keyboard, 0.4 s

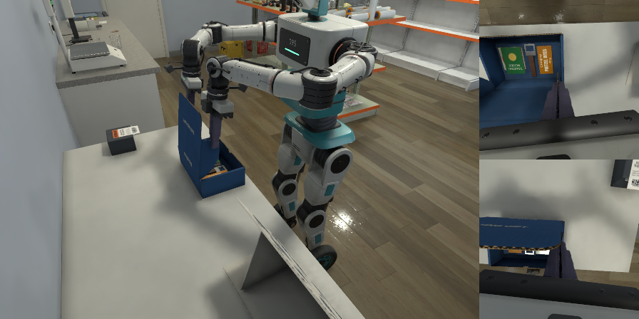R -205 532 1044, -13 99 -7, -37 2 93, 2. L -94 529 837, -12 99 -6, 54 1 -84, 2. Base. Camera 1522, -1 58 81, 100 1 0

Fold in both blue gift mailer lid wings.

R> d18 f10 w8 k4 j8 x2 L> d19 f12 w9 k4 j8 x2
